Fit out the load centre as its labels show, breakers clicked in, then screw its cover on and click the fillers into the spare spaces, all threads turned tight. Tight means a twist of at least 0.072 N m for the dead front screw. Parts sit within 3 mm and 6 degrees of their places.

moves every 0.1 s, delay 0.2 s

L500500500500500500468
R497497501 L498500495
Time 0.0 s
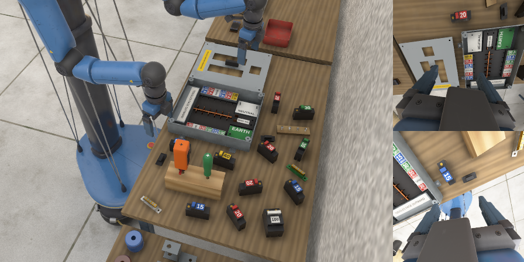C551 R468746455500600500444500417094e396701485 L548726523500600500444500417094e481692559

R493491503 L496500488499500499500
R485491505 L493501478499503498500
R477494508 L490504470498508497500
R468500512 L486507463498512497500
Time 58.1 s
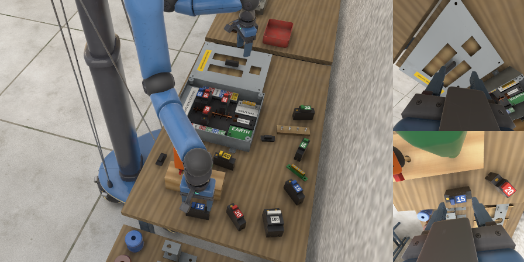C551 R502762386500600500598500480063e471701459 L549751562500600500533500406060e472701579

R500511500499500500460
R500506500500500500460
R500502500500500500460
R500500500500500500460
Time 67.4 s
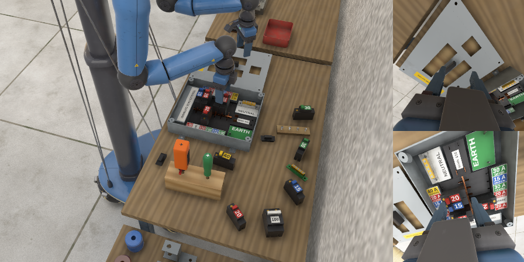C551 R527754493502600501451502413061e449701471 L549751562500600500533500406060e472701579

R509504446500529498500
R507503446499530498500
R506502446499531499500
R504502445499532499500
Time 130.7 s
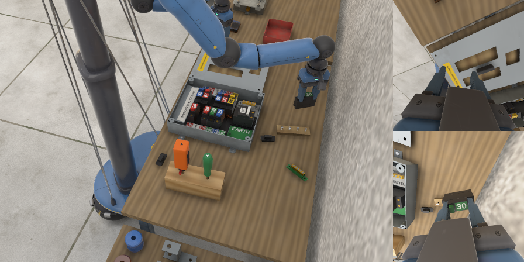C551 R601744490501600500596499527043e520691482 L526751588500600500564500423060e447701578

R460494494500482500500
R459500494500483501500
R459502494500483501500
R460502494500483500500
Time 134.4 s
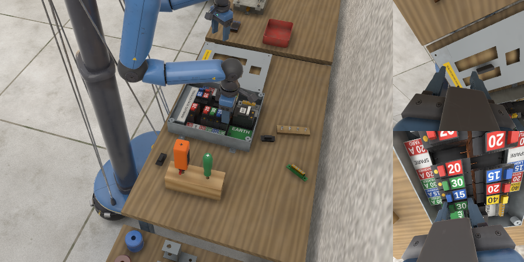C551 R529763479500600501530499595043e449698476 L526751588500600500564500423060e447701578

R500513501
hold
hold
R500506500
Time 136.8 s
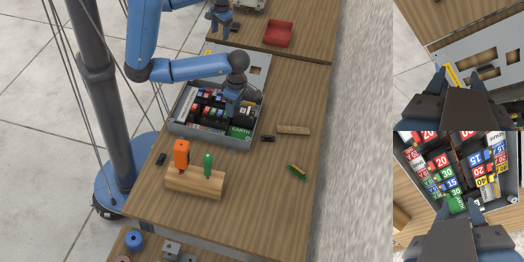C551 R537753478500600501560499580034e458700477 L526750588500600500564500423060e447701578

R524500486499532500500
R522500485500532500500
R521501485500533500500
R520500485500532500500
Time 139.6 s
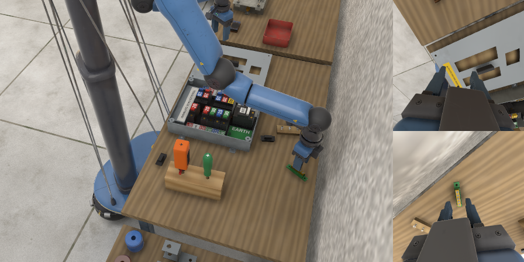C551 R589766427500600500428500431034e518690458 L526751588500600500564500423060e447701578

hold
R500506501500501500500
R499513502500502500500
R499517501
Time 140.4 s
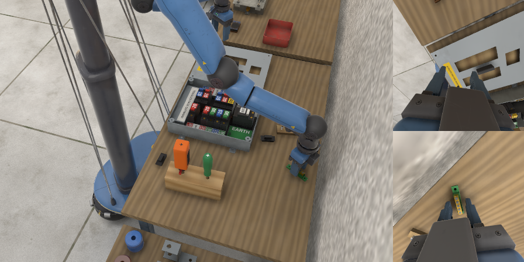C551 R589775427500600500425500434034e521688457 L526751588500600500564500423060e447701578

hold
R500500500
hold
hold
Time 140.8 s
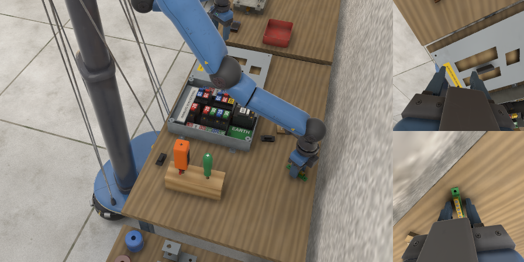C551 R589777427500600500425500434020e522687457 L526751588500600500564500423060e447701578

hold
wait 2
R499491501500499500500
R499481501500498500500
R496472503500496500500
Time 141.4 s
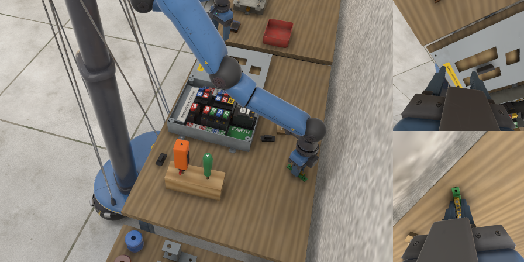C551 R589777427500600500425500434015e521688457 L526751588500600500564500423060e447701578

R492465506500494500500
R484462512500493500500
R476463519500491500500
R467471525500489501500
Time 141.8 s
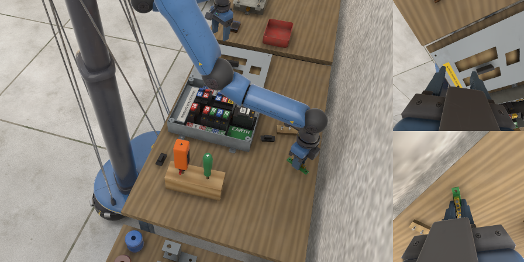C551 R587763429500600500430500428015e512693461 L526751588500600500564500423060e447701578

R462480530500489501500
R459489532500489501500
R458496533501489501500
R457500533501489500500
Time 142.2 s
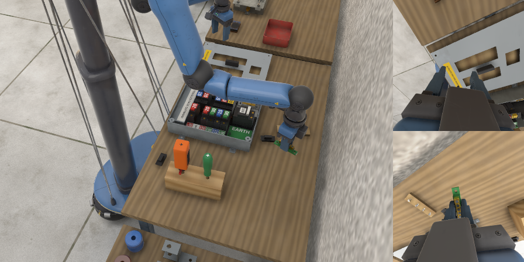C551 R572752441501600500442500418015e495700470 L526751588500600500564500423060e447701578

R457501533500488500500
R459504532500489501500
R461510530500490501500
R470518524501492500500
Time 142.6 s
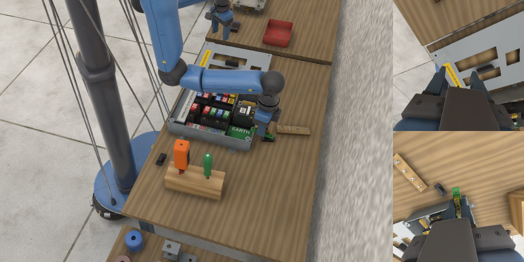C551 R553751455500600500458500409015e474702477 L526751588500600500564500423060e447701578

R480523516501494500500
R489523508500495500500
R496518503500497500500
R499510501
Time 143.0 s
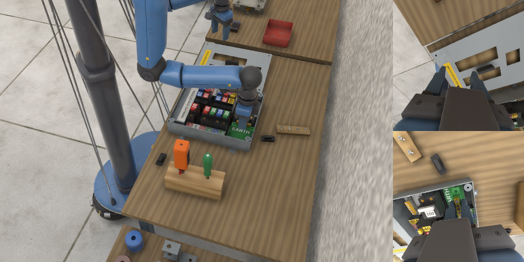C551 R541760465500600500468500405015e462701479 L526751588500600500564500423060e447701578

R500503500
hold
hold
hold
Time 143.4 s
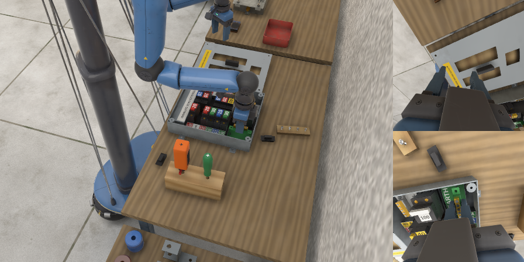C551 R540764465500600500470500405015e462701479 L526751588500600500564500423060e447701578

R499502500
R499505500
R499510500
R500514500
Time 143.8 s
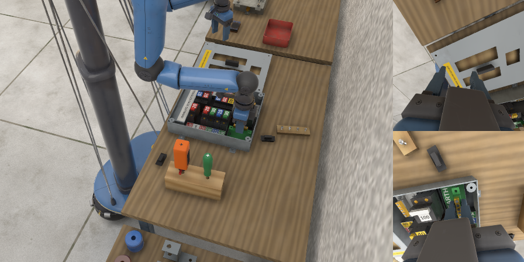C551 R540765465500600500470500405015e462701479 L526751588500600500564500423060e447701578

R500515500
R500513500
R500510500
R500508500
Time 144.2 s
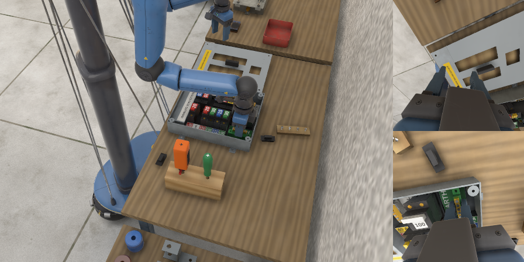C551 R540771465500600500470500405015e463701479 L526751588500600500564500423060e447701578

R500505500
R500503500
hold
R500502500
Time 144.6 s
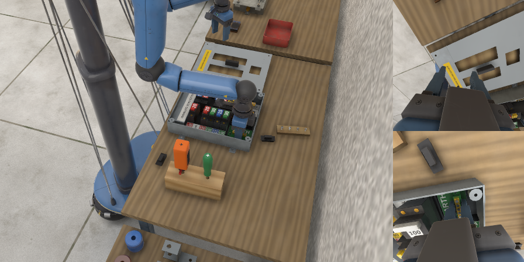C551 R540773465500600500470500405015e463701479 L526751588500600500564500423060e447701578

hold
hold
R500502500500500500517
hold
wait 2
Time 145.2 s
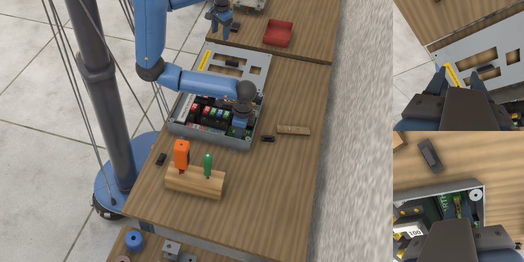C551 R540773465500600500470500405015e463701479 L526751588500600500564500423060e447701578

hold
hold
R499495500 L501497502
R499488500 L503492506
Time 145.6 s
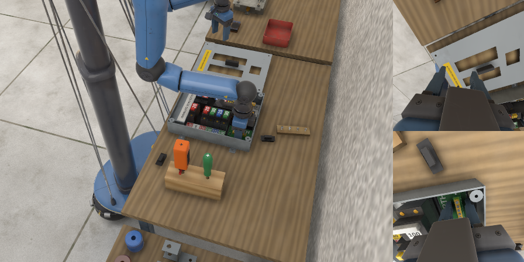C551 R540774465500600500470500405032e463701479 L526751588500600500564500423060e447701578

R500478501500500500497 L507488514
R500469504500500500497 L512488523
R500465514 L516487531
R500467527 L519484537
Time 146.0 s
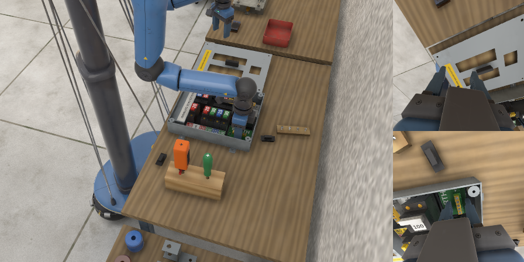C551 R540767465500600500470500405032e461701479 L528747592500600500564500423060e451701579

R500475539 L520483539
R500487548 L521483539
R500497552501499500500 L519488536
R500501554 L516496531
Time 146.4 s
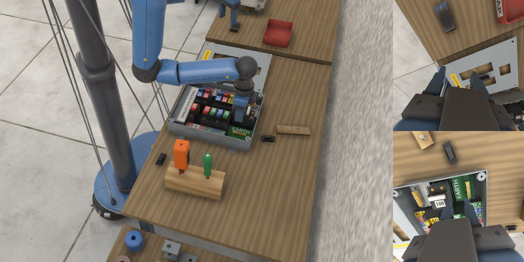C551 R540754479500600500470500405029e460701475 L536740609500600500564500423060e464697586

R500502554 L512502522
R500502553 L508505514
R500502553 L504505508
R500502554
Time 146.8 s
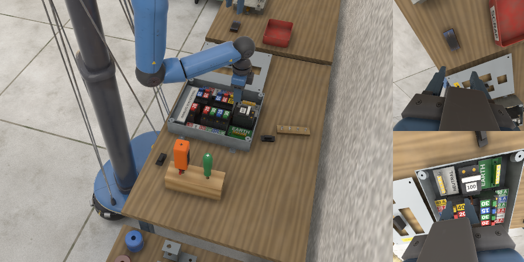C551 R540754502500600500471500404029e467702473 L543739621500600500564500423060e470693591

R500502554
R500501553
R500501553
R500502554
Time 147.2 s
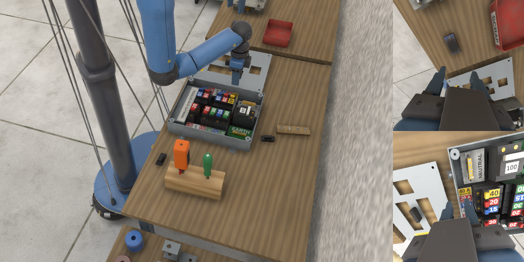C551 R539755526500600500471500404029e478702478 L543740622500600500564500423060e471693592

R500502554
R500502552500499501500
R500503547
R500504539501500500500
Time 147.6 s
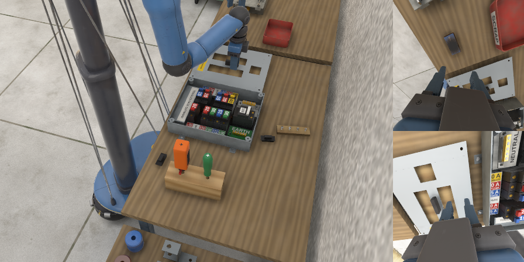C551 R539756549500600499471500404029e488700491 L544740622500600500564500423060e471693592

R500506529
R500508518
R500506509
hold
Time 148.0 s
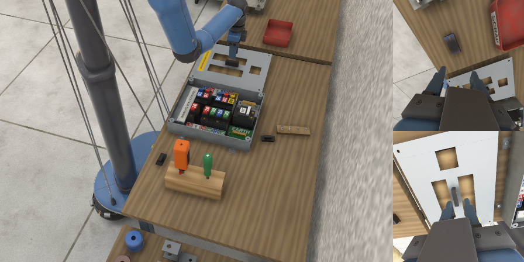C551 R539758565500600499471499404029e493697501 L543740622500600500564500423060e471693592

hold
hold
hold
hold
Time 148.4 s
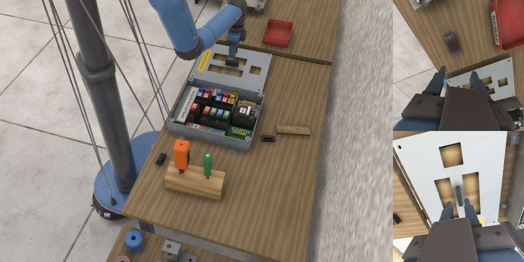C551 R539760566500600500471500404029e493697501 L543740622500600500564500423060e471693591

R499506499
R498513497
R498518497
R500519499
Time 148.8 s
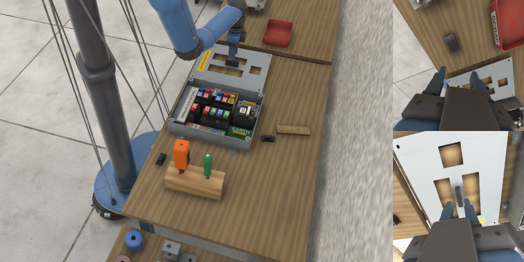C551 R539762565500600500471500404029e493697501 L543740622500600500564500423060e471693592

R500516500
R500511500500500500471
R500506500
R500502500
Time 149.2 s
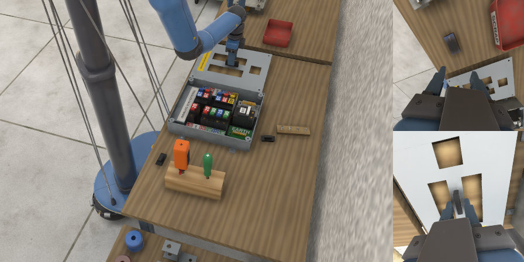C551 R539770565500600500471500404029e493697501 L543740622500600500564500423060e471693592

hold
hold
hold
hold
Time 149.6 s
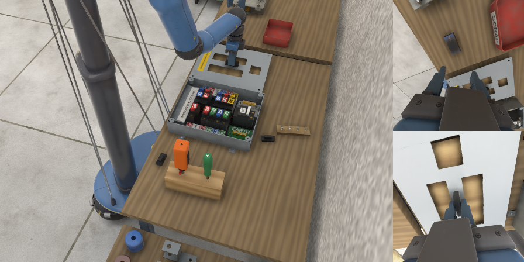C551 R539770565500600500471500404014e493697501 L543740622500600500564500423060e471693592

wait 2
R500492499
R499484498
R499474495
R497467489
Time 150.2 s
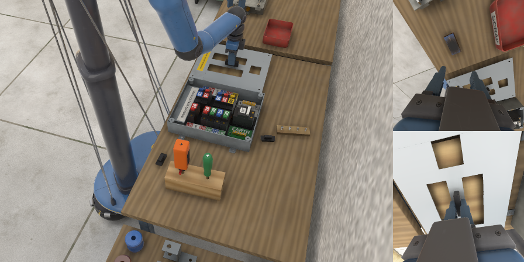C551 R539767565500600500471500404014e493698500 L544740622500600500564500423060e471693592

R495467477
R493471466
R491479457
R490486453
